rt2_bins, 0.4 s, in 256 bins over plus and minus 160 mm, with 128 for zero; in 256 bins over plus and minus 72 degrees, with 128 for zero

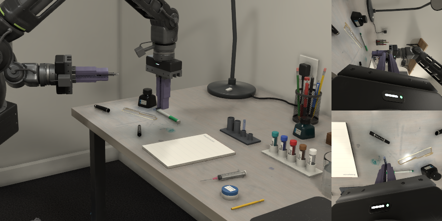R 389 -573 807, 1 -1 -100, 58 81 0, 6. L 373 -393 890, 35 -94 0, -24 -9 97, 10. Camera -1156 -909 1348, 92 19 -33, 22 -98 3

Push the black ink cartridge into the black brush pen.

0 143 168 183 128 128 80 247 128 128 128 128 128 128 239
